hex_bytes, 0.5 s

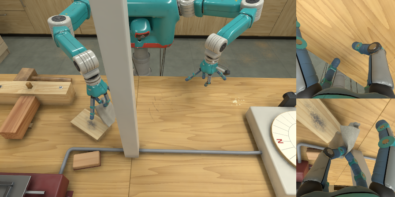R -194 629 510, 13 99 -10, 89 -16 -43, 0, tips 0 -7 124, 75 0 122, 0 6 122, -81 0 120. L 283 663 690, 0 100 0, 0 0 -100, 39, tips 0 26 123, 96 0 108, 0 -26 123, -92 0 112. Camera 1642, 0 76 65, 100 0 0

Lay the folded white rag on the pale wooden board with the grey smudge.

5DC79E8027917C6925FFF800800800800800800800800800800800800800800800800800800B22800800800800800800800800800800800800
